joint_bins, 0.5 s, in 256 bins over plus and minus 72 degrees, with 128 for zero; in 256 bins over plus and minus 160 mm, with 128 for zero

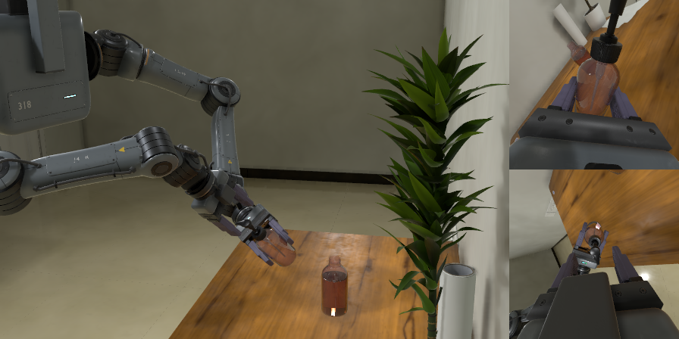R joints 55 16 -58 79 -58 -17 130, 570 92 199, 22 67 -70, 4 -73 -68, 66. L joints 59 45 -115 89 35 -21 -151, 610 185 93, 87 -37 -33, -49 -55 -68, 59. Torso joints 439. Base. Camera 1307 -965 676, -53 80 -28, 84 54 -3

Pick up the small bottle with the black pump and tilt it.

127 122 125 118 134 128 122 179 128 128 128 128 128 128 128 133 128 128 128 128
